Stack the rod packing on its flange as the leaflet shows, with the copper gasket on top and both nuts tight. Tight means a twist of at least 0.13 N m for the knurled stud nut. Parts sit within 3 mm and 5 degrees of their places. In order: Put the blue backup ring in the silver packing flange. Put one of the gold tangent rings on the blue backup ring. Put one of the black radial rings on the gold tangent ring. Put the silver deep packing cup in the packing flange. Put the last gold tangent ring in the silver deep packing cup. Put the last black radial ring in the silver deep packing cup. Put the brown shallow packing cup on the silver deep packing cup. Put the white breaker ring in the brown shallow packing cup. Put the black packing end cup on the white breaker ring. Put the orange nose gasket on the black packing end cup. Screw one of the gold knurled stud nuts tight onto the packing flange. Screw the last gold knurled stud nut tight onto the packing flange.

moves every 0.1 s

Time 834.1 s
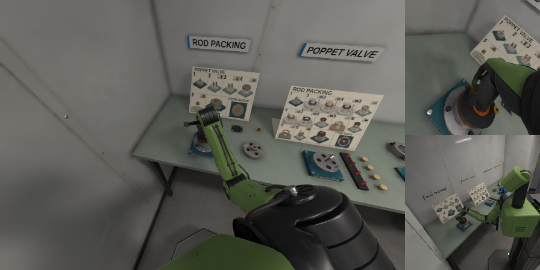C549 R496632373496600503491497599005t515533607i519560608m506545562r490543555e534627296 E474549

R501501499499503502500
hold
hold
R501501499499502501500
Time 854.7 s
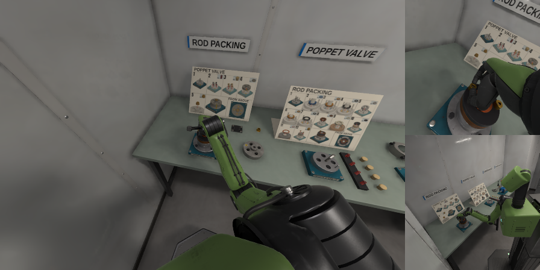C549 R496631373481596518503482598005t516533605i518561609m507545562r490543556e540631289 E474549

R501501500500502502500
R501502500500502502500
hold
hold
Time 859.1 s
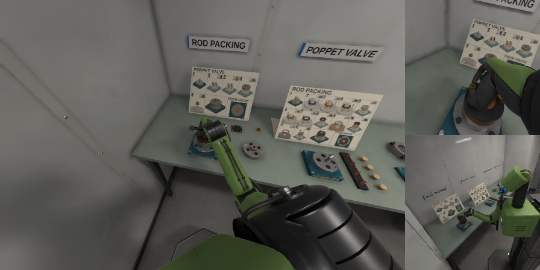C549 R496631373465590524521482596005t517533606i519561609m507545562r490543556e543633285 E474549

R500504500500502503500
R500504500500502502500
hold
hold
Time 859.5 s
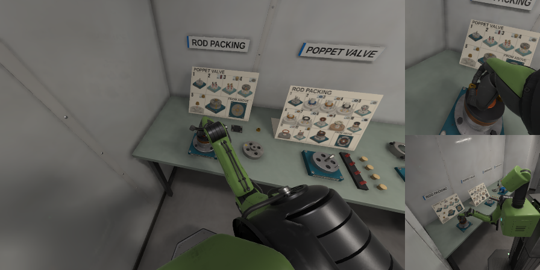C549 R496631373463589525523482596005t517533606i519561609m507545562r490543556e544633284 E474549

hold
hold
hold
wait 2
R498500500500500500500
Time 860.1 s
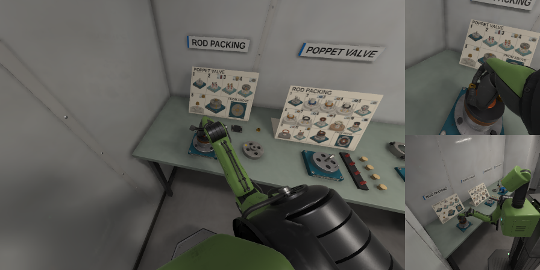C549 R496631373463589525523482596005t517533606i519561609m507545562r490543556e544633284 E474549

hold
hold
hold
R499502500t507513495i503482488
R499503501500500499500t503506498i501491494
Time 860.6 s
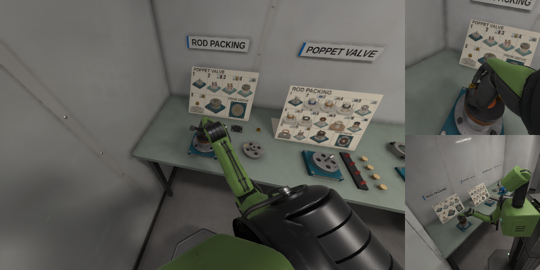C549 R495631373463589525522482596005t517533606i519561609m507545562r490543556e543633284 E474549

R499502501498499496500t500499500i500500501
R499500502496498493500t500498500i500502500
R498496503493494488500t500496501i500503501
R498492503491491484500t500496500i500503499
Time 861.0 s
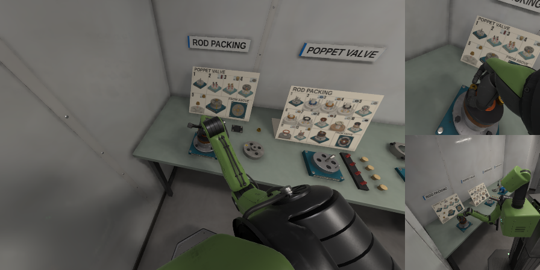C549 R496631374473595517515487598009t517530606i518564609m507545562r490543556e541632288 E474549

R498490502491488482500t499491501i499509499m500499504r500499503
R499490501492485482500t498489501i498513499m500498507r500499505
R498489501493484483500t499490501m500498507r500499505
R498485501494484485500t499494500m500500506r500499505
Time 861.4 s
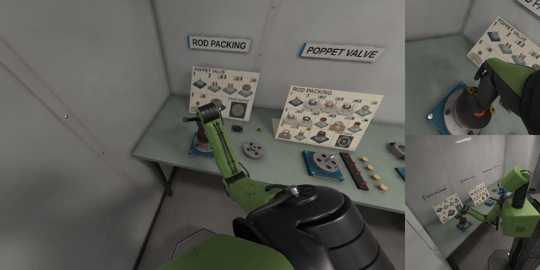C549 R496627373495600503492497600026t515518607i516577608m507542570r490542561e533626298 E474549

R498471501497489491500t500498499m500501505r500499504
R498457500500495497500t501499499r500498504
R498453499503499500500
R499459498503499500500
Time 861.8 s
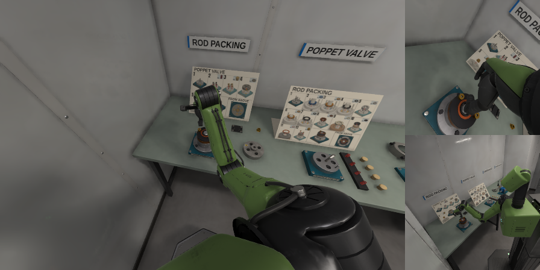C549 R495611373500600504485496599028t516517606i516577608m507544574r490540565e528619307 E474549

R500471499503499500500
R501482500
R501492500501500500500
hold
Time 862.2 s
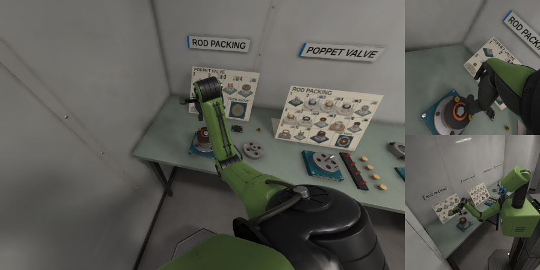C549 R495604373500600506484494599028t516517606i516577608m507544574r490540566e526616311 E474549

hold
hold
hold
hold
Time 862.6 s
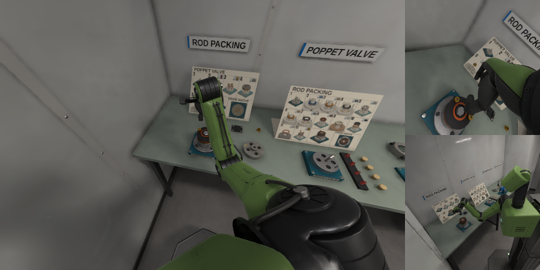C549 R495604373500600506484494599028t516517606i516577608m507544574r490540566e526616311 E474549

hold
R500500500
hold
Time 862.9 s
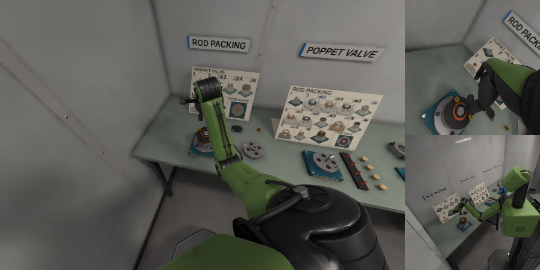C549 R495604373500600506484494599028t516517606i516577608m507544574r490540566e526616311 E474549

hold
hold
hold
hold
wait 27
done
